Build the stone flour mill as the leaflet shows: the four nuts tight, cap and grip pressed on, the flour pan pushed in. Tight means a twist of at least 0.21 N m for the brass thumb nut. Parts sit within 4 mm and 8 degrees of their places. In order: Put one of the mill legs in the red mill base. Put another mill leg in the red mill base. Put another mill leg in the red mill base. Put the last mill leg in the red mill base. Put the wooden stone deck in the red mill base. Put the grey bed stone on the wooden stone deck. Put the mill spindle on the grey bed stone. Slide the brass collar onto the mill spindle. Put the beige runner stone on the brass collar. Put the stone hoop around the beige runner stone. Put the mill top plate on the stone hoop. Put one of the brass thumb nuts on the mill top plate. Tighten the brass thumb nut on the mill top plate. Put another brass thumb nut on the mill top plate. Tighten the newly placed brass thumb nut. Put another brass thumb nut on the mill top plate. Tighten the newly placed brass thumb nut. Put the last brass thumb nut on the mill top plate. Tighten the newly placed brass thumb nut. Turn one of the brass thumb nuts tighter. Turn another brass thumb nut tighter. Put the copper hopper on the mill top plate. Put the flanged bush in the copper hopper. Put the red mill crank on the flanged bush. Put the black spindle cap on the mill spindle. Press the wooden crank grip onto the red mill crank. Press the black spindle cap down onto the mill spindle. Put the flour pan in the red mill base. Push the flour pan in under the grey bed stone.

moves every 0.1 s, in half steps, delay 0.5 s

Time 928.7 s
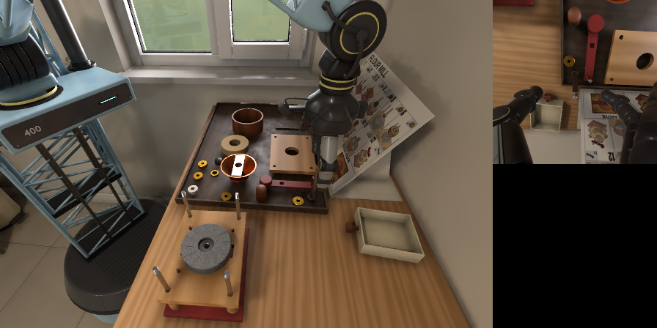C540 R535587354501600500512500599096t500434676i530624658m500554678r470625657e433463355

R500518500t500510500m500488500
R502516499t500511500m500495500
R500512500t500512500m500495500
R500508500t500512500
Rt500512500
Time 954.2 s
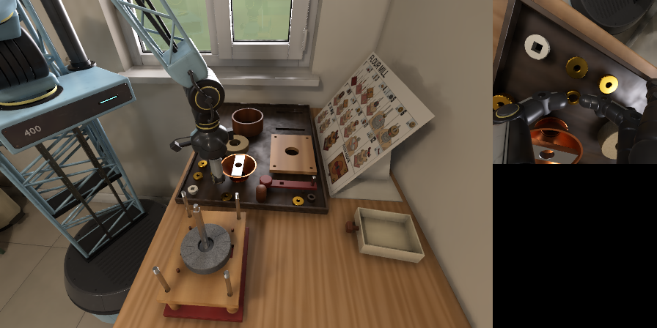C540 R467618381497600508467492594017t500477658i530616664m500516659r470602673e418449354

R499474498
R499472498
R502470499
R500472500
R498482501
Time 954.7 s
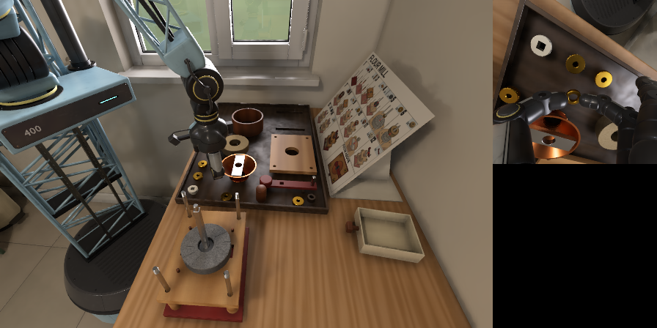C540 R467613381497600507467493594016t500477658i530604672m500516661r470600674e415445355

hold
hold
hold
R502492499
R502484496500502500500
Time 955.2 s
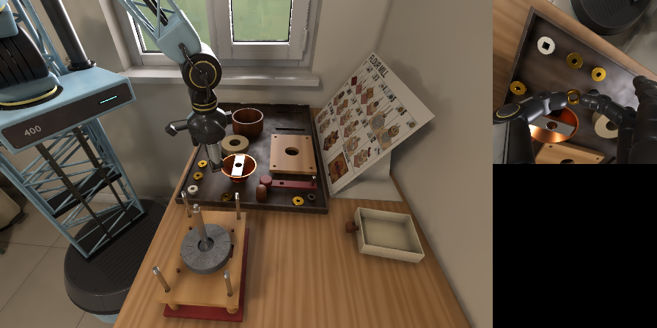C540 R467606381497600507467493594016t500477658i530601673m500517661r470600674e409441355

R502468490
R504452486500504500500
R506438479500506500500
R507432477500506500500
R506432469500506500500
R505434462500508500500
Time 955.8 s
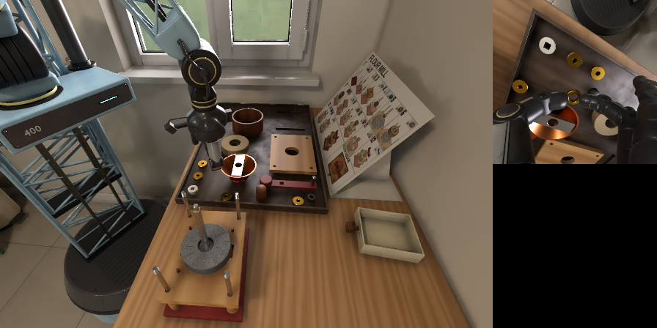C540 R468604381497600507467493594016t500477658i530601673m500517661r470600674e407440355

R506438454500510500500
R507444448500510500500
R505454442500510500500
R502462436500512500500
R503464433500512500500
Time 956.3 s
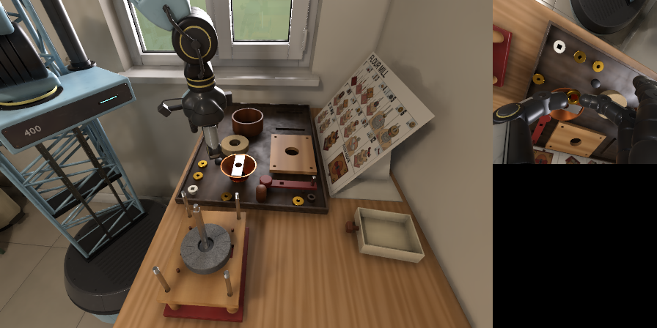C540 R469589376498600507471493595016t500477658i530601673m500517661r470600674e396433356

R501466432498512501500
R503466431498512501500
R503468431498512501500
R502468429497512500500
R503468431499512498500
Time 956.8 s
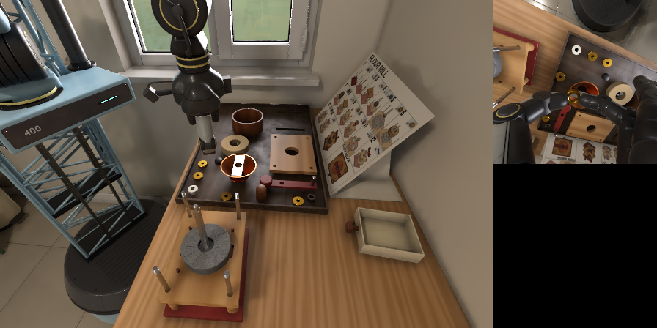C540 R470576362499600507480493598016t500477658i530601673m500517661r470600674e385429356

R503472431500512500500
R505476427498512501500
R505486427497510500500
R504492429497510500500
R503500428498510501500
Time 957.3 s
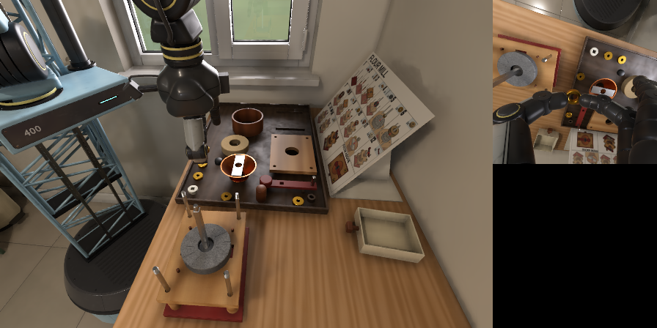C540 R471567344500600506491494599016t500477658i530601673m500517661r470600674e380428354

R506504425498510501500
R504508432499510498500
R503510443499506498500
R500510462
R501512476
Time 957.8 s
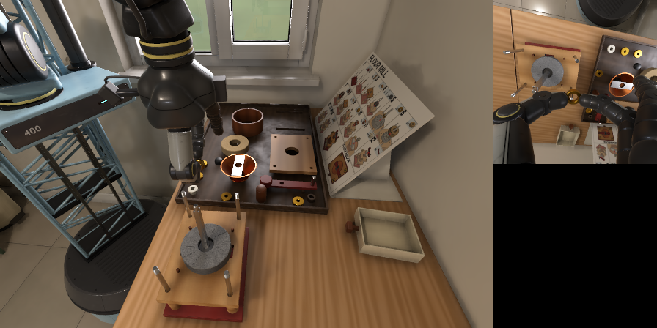C540 R472562326500600505500495600016t500477658i530601673m500517661r470600674e379429349

Ri500499500m500494497
hold
hold
hold
hold
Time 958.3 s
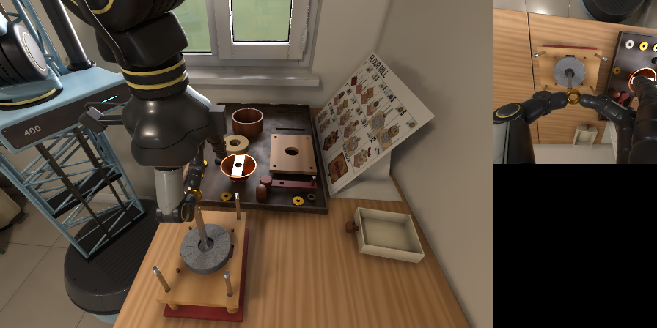C540 R473564310500600505507495600016t500477658i530601673m500517661r470600674e380434341

R500502503
R501504504
R501506504
R501508502
R500512500500502500500
R500512500
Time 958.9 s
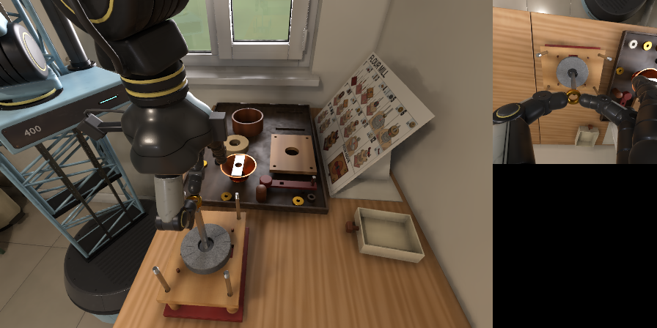C540 R473565309501600505507495600016t500477658i530600673m500517661r470600674e380435341

R498512501
R498508501
R500508500
R502506499
hold
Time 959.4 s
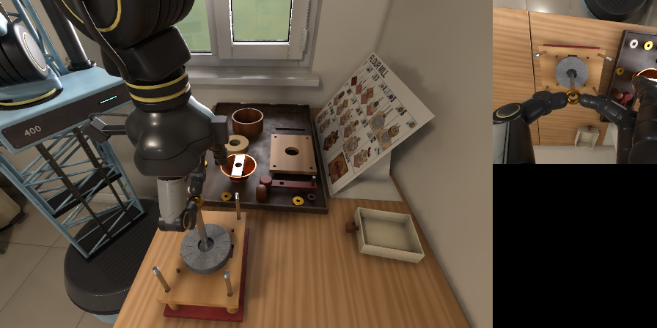C540 R473567310501600505507495600016t500477658i530600673m500517661r470600674e381435340

hold
hold
hold
hold
R500502500
